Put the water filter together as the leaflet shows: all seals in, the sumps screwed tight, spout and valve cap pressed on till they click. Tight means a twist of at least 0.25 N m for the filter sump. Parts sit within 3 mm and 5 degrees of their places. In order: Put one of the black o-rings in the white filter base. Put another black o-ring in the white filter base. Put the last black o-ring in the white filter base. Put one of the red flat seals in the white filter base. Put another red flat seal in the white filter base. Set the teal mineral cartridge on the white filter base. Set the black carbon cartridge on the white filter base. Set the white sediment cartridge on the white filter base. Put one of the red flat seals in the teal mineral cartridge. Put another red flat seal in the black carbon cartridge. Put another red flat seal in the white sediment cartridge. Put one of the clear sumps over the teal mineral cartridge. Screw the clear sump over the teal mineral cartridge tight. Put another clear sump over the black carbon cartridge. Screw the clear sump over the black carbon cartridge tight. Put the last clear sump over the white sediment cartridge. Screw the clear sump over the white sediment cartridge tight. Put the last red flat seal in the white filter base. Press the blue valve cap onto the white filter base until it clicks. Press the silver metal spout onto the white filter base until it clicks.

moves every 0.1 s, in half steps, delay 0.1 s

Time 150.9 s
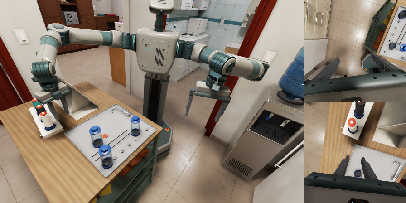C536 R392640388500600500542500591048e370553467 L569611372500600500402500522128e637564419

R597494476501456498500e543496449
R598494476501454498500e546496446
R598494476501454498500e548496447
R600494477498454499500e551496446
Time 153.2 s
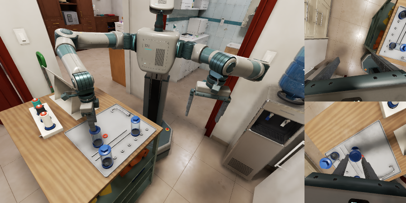C536 R434643377500600500476500597052e389554447 L569611372500600500402500522128e637564419

R498510504
R498520504500502500500
R498532504
R497532501
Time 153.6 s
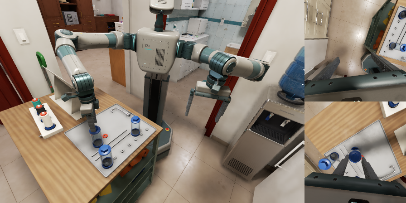C536 R434646377500600500477499597052e389556447 L569611372500600500402500522128e637564419

R499526502
R499516502
hold
hold
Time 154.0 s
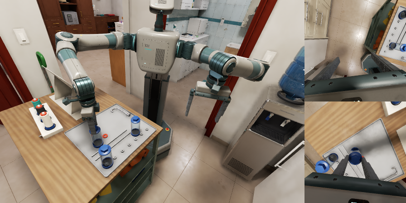C536 R434649377500600500477499597052e389558446 L569611372500600500402500522128e637564419

hold
R499498502500500500480
hold
hold
hold
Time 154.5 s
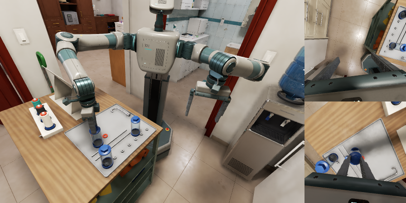C536 R434649377499600501477499597037e390558446 L569611372500600500402500522128e637564419

R498492504
R499480502498500499494
R499464502
R501450503
R501450503
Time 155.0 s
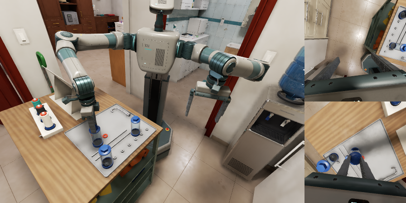C536 R434647377500600500477500597037e389557447 L569611372500600500402500522128e637564419

R501458503
R499474502
R499486502
hold
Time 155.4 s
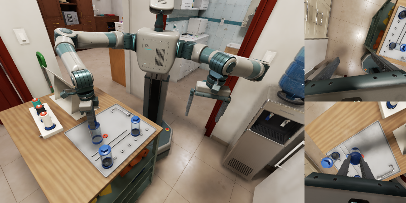C536 R434640377500600500477500597037e389553448 L569611372500600500402500522128e637564419

hold
hold
R491486509
R481472518500498500500
R455452537500494500500e467472535
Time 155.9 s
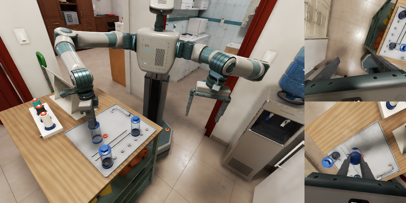C536 R434639377500600500477500597037e388552449 L569611372500600500402500522128e637564419

R429442556500488500500e446468557
R411434572500484500500e431468576
R404434577501484498500e430472583
R402432576503484499500e432480588
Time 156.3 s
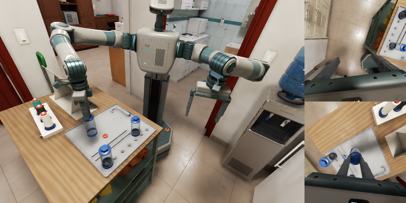C536 R422629386500600499470501595037e376546461 L569611372500600500402500522128e637564419

R400434576503484499500e439482587
R401434574502484501500
R401436574502482501500
R399440573502482501500
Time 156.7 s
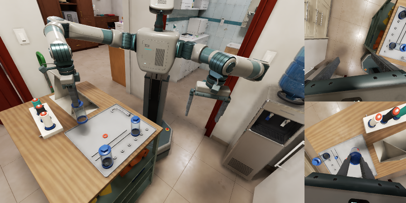C536 R405618398500600500461500592037e365544477 L569611372500600500402500522128e637564419

R395446571502482501500
R388452568502484501500e462502579
R382458563502484501500e467504579
R375466558500484500500e471506575
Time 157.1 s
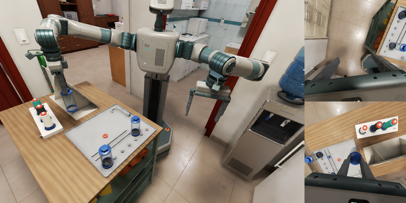C536 R389610409500600500453500588037e359544489 L569611372500600500402500522128e637564419

R371476554500482500500
R369486548499482502500
R367496543501482503500
R366500539501484503500
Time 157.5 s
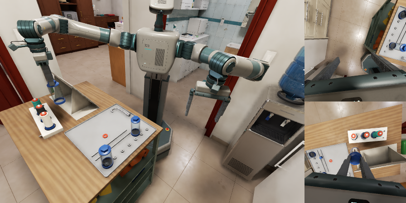C536 R367606418501600500444501583037e354546502 L569611372500600500402500522128e637564419

R365502536501484503500
R367502532499484502500e494510513
R370502531499484502500e498506505
R377502530499484502500e501500498
